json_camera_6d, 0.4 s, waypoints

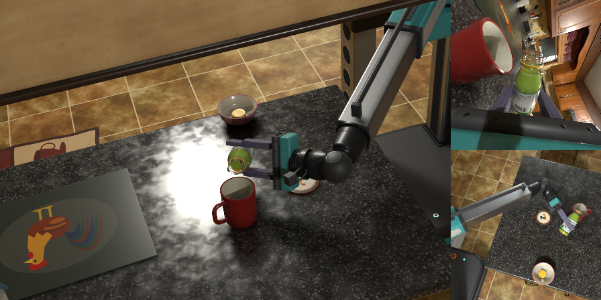R 19 14 1815, -86 -9 51, -5 -96 -26, 55. Camera 1283, -11 -76 -65
{"arm": {"position": [0.019, 0.014, 1.815], "rotation": [-0.512, 0.248, -0.822, -0.050, -0.964, -0.260], "gripper": 0.055}}

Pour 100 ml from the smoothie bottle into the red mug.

{"arm": {"position": [0.019, 0.009, 1.815], "rotation": [-0.507, 0.308, -0.805, -0.056, -0.944, -0.326], "gripper": 0.050}}
